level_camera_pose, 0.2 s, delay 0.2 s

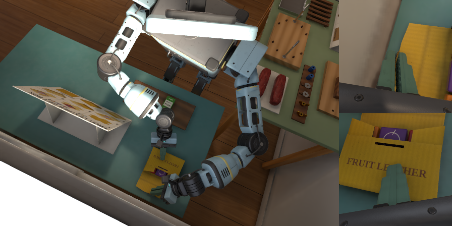R 59 1020 188, 0 77 -64, -100 2 2, 0. L 23 1012 35, -71 69 -10, 29 43 86, 4. Base. Camera 1069, 8 93 37, 100 -9 0
R515755297500577436400502502000 L506753259429569490529543586004 B500500500

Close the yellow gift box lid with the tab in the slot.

R514758297499578437400501503000 L510758249432573500519518597000
